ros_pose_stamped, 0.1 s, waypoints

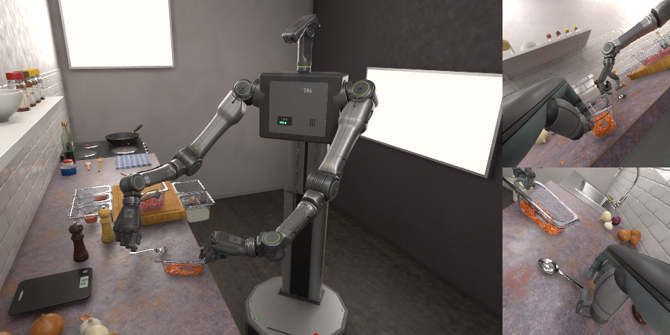R 713 -449 21, 0 0 -100, 89 46 0, 10, tips 20 36 128, 21 75 129, 7 52 88, -11 48 78, -26 46 71. L 719 -143 63, 17 -69 -71, -24 67 -71, 0, tips 18 -45 147, 19 -65 149, 7 -53 74, -12 -51 67, -26 -50 60. Camera 1582 399 722, -87 -37 -32, -39 92 0
right_pose: {position: {x: 0.7126, y: -0.4491, z: 0.0206}, orientation: {x: -0.519, y: -0.854, z: -0.001, w: 0.002}}
right_gripper: {position: 0.0101}
right_thumb: {thumb_x: 0.0205, thumb_y: 0.0355, thumb_z: 0.1279}
right_index: {index_x: 0.0209, index_y: 0.0753, index_z: 0.1293}
right_middle: {middle_x: 0.0073, middle_y: 0.0516, middle_z: 0.0883}
right_ring: {ring_x: -0.0114, ring_y: 0.0483, ring_z: 0.0780}
right_little: {little_x: -0.0255, little_y: 0.0465, little_z: 0.0705}
left_pose: {position: {x: 0.7190, y: -0.1428, z: 0.0631}, orientation: {x: -0.146, y: 0.912, z: -0.382, w: 0.032}}
left_gripper: {position: 0.0000}
left_thumb: {thumb_x: 0.0184, thumb_y: -0.0450, thumb_z: 0.1475}
left_index: {index_x: 0.0193, index_y: -0.0651, index_z: 0.1492}
left_middle: {middle_x: 0.0074, middle_y: -0.0533, middle_z: 0.0744}
left_ring: {ring_x: -0.0118, ring_y: -0.0511, ring_z: 0.0666}
left_little: {little_x: -0.0260, little_y: -0.0495, little_z: 0.0605}

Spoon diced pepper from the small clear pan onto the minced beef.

right_pose: {position: {x: 0.7122, y: -0.4490, z: 0.0168}, orientation: {x: -0.523, y: -0.852, z: 0.000, w: 0.002}}
right_gripper: {position: 0.0096}
right_thumb: {thumb_x: 0.0205, thumb_y: 0.0362, thumb_z: 0.1279}
right_index: {index_x: 0.0208, index_y: 0.0751, index_z: 0.1294}
right_middle: {middle_x: 0.0067, middle_y: 0.0517, middle_z: 0.0884}
right_ring: {ring_x: -0.0114, ring_y: 0.0483, ring_z: 0.0790}
right_little: {little_x: -0.0253, little_y: 0.0465, little_z: 0.0706}
left_pose: {position: {x: 0.7191, y: -0.1423, z: 0.0631}, orientation: {x: -0.146, y: 0.912, z: -0.383, w: 0.032}}
left_thumb: {thumb_x: 0.0199, thumb_y: -0.0531, thumb_z: 0.1452}
left_index: {index_x: 0.0215, index_y: -0.0541, index_z: 0.1451}
left_middle: {middle_x: 0.0073, middle_y: -0.0529, middle_z: 0.0751}
left_ring: {ring_x: -0.0121, ring_y: -0.0506, ring_z: 0.0668}
left_little: {little_x: -0.0252, little_y: -0.0487, little_z: 0.0609}
